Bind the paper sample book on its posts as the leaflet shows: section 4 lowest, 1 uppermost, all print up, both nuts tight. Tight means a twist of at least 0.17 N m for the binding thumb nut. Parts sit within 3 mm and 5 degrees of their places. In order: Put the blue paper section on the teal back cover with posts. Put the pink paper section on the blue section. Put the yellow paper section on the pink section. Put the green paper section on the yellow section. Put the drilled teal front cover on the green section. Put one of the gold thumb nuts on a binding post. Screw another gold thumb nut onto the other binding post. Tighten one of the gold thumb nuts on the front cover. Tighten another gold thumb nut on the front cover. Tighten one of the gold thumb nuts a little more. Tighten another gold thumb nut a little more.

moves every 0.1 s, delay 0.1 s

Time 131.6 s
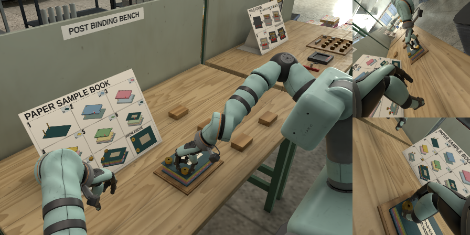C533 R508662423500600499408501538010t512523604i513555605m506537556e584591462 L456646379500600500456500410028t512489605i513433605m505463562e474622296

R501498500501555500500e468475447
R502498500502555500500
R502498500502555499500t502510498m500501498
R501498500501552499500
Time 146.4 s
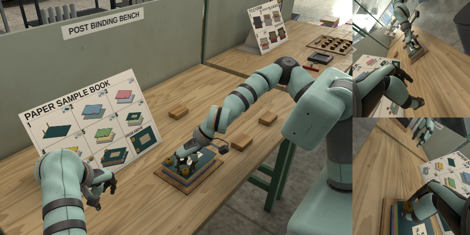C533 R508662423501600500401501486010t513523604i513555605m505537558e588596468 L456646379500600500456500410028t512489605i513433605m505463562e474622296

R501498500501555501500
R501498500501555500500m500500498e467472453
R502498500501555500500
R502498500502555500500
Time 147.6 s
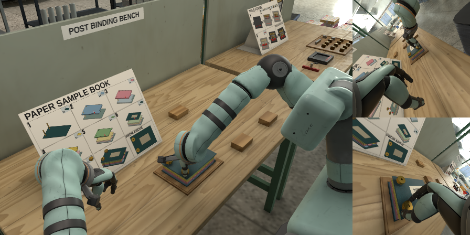C533 R508663423500600500506500600011t513523604i513555605m505538553e564579427 L456645379500600500456500410028t512489605i513433605m505463562e474622296

R502498500500491500500t500499500i500501500
R502498500500484500500t500499500
R502498500500469500500t500498500i501501500
R501499500500454500500t500497500i500502500
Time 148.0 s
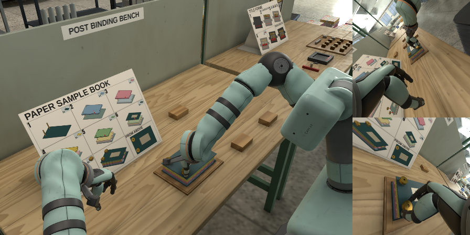C533 R508662423500600500486500599013t513522604i513557605m505538553e566578430 L456646379500600500456500410028t512489605i513433605m505463562e474622296

R501499500500448500500t500496500i500504500
R501499500500446500500
R501499500499446500500m500500502
R502499501499447500500m500500505
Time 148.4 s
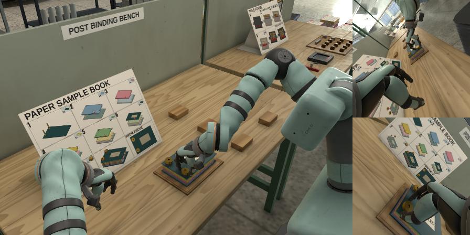C533 R508663423501600501419500559018t513518604i513560606m505538553e576583450 L456646379500600500456500410028t512489605i513433605m505463562e474622296

R502499501499447500500m500499506
R502499500499447500500m500499506
R501498500499447501500i499500500m500500504e516535524
R500498501499449501500m500500503e505544518
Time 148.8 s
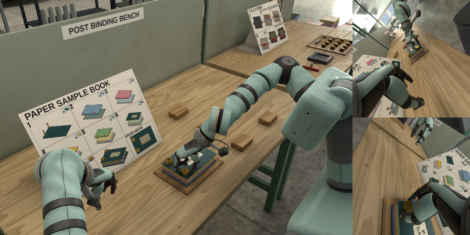C533 R508662423501600502402501481018t513518604i513561606m505536560e588596467 L456645379500600500456500410028t512489605i513433605m505463562e474622296

R500499501498448500500
R501500500498447499500
R501499499499446500500
R502498499499448500500
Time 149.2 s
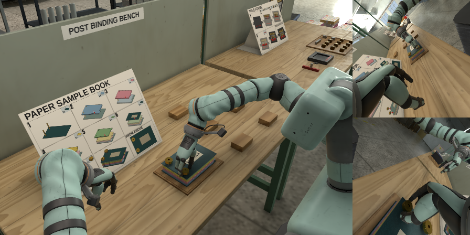C533 R508663423500600502445501416018t513518604i512561606m505536562e587613472 L456646379500600500456500410028t512489605i513433605m505463562e474622296

R502498498498462499500
R501499498499478499500
R502499499500490499500
R502498500500497500500
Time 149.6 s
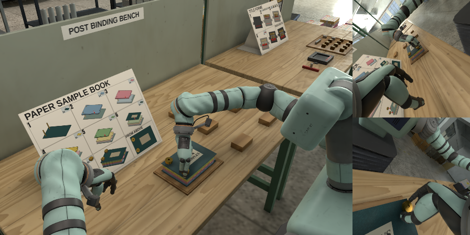C533 R508663423500600500492500400018t513518604i512561606m505536562e577621467 L456646379500600500456500410028t512489605i513433605m505463562e474622296

hold
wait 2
Rt499504500i500494500
R501498499500501500500
R502498499500503500500t499504500i500494500
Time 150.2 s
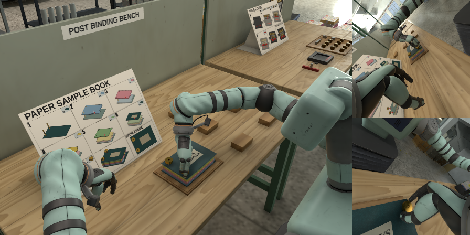C533 R508662423500600500493500400017t513518604i512560606m505536562e577621466 L456646379500600500456500410028t512489605i513433605m505463562e474622296

R502499500500506500500t500504500i500493500
R501499501500512500500t501499500i501494500
R501498500500520500500t501502500i501496499e512494508
R502499500500534500500t501507499i501492497m500500499
